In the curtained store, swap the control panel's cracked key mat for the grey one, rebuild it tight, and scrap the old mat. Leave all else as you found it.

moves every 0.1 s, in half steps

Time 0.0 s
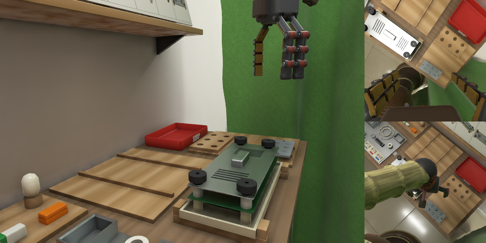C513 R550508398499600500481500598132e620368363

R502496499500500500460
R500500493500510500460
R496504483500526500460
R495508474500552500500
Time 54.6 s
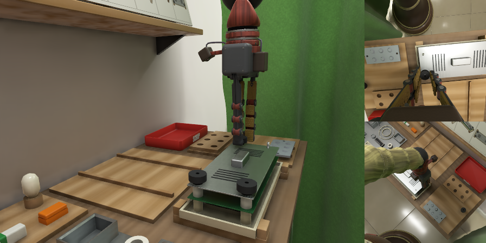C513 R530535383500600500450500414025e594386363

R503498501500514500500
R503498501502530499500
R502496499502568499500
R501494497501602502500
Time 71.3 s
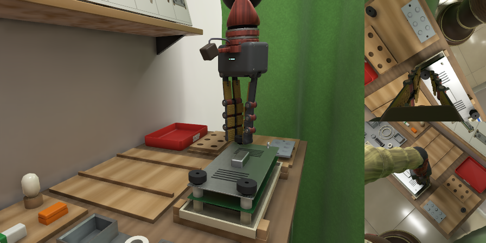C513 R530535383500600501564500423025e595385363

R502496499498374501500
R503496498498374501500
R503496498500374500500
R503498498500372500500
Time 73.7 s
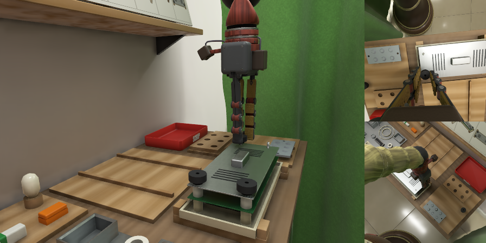C513 R530534383500600500449500414024e595385363

hold
R502494499500500500500
hold
R502494499500502500500
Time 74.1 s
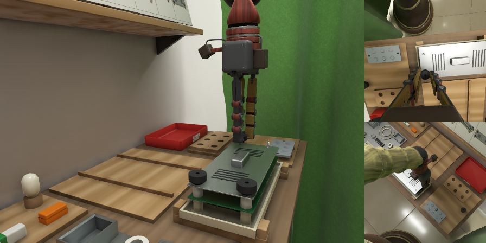C513 R530534383500600500450500414024e595385363

R503482501500516500500
R504468507500536500500
R507462526500566500500
R514466548500592500500
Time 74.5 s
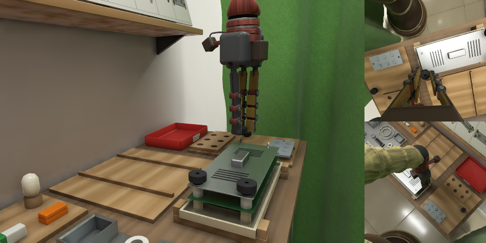C513 R530529385500600500430500429024e598382363

R517478563500608500500
R517486570502614499500
R520494571502616499500
R520496571502616499500
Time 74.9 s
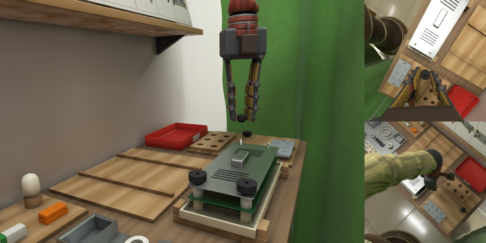C513 R533526399500600499400500500024e600382370

R520498568502614499500
R519496569502614499500
R518496572503614501500
R520500571503616501500
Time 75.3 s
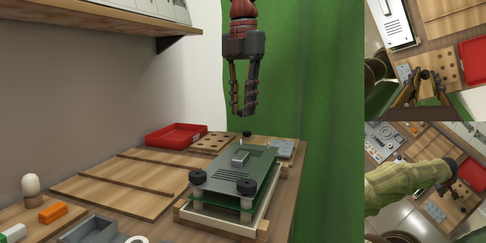C513 R537526414500600499432500573024e602383377

R520508568502616499500
R517520563502614499500
R515538552502610499500
R512552540502604499500
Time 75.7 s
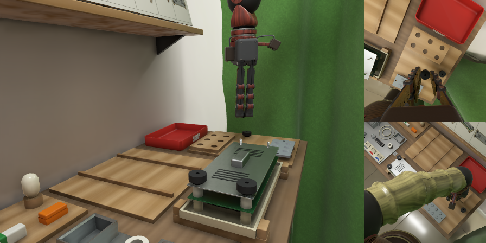C513 R540531428500600499506501600024e600388385

R509562525502580499500
R504562514503552501500
R504552502503526501500
R503534498
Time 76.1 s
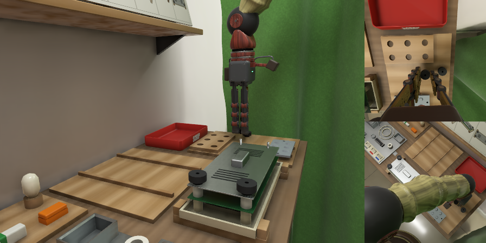C513 R541544432500600500546500589024e596396390

R503514498
hold
hold
hold
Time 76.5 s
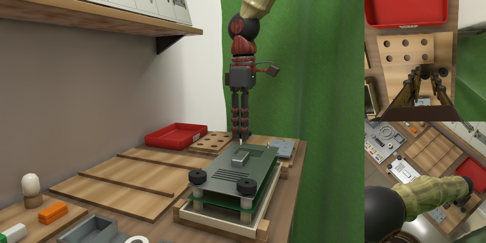C513 R541546431500600500547500588024e595397391

hold
R502500499
R502502499
R502506499
R502506499
